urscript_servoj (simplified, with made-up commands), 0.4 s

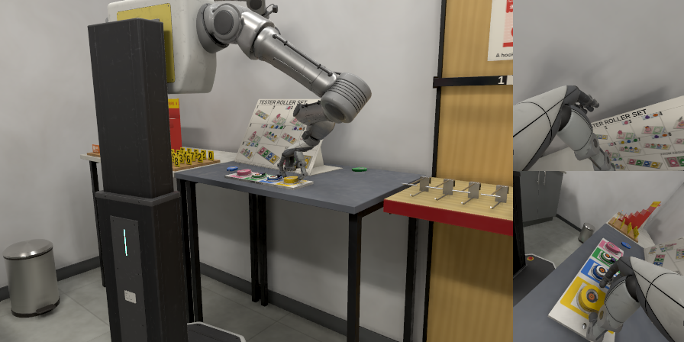R joints 1 59 -35 123 73 -56 -40, 375 -271 877, -9 2 -100, 20 98 0, 33, tips 14 17 125, 16 85 126, 7 47 80, -11 43 71. L joints 114 37 -89 78 -95 72 -112, 674 -41 1347, 0 0 -100, -100 0 0, 104, tips 9 10 133, 25 -112 135, 7 -113 135, -11 -113 131. Torso joints 892. Base. Camera -950 -919 1196, 84 51 -19, 51 -86 -3
right: servoj([0.0195, 1.0364, -0.6023, 2.1549, 1.2809, -0.9776, -0.6969])
right: rq_move(174)
right: set_thumb([0.014, 0.017, 0.125])
right: set_index([0.016, 0.085, 0.126])
right: set_middle([0.007, 0.047, 0.080])
right: set_ring([-0.011, 0.043, 0.071])
left: servoj([1.9957, 0.6431, -1.5565, 1.3571, -1.6533, 1.2548, -1.9601])
left: rq_move(0)
left: set_thumb([0.009, 0.010, 0.133])
left: set_index([0.025, -0.112, 0.135])
left: set_middle([0.007, -0.113, 0.135])
left: set_ring([-0.011, -0.113, 0.131])
set_torso([0.892])
set_base([0.000, 0.000, 0.0000])

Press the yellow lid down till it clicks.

right: servoj([0.0091, 1.0367, -0.6021, 2.1650, 1.2667, -0.9705, -0.6875])
right: rq_move(182)
right: set_thumb([0.015, 0.020, 0.122])
right: set_index([0.017, 0.081, 0.124])
right: set_middle([0.007, 0.047, 0.079])
set_base([0.000, 0.000, 0.0002])
